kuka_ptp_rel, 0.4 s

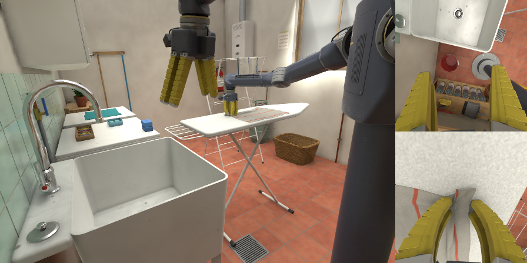R joints 57 53 -44 47 99 -110 -29, 617 -691 339, 0 0 -100, 77 -64 0, 38. L joints 120 55 -109 125 129 -95 76, 489 269 602, 15 -6 -99, -34 -94 0, 110. Camera 284 725 679, 37 -88 -30, -93 -37 -6

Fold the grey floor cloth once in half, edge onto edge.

R: PTP_REL {A1 -0.56, A2 0.60, A3 0.05, A4 1.53, A5 0.60, A6 -0.27, A7 0.83}
R: GRIP(16.8)
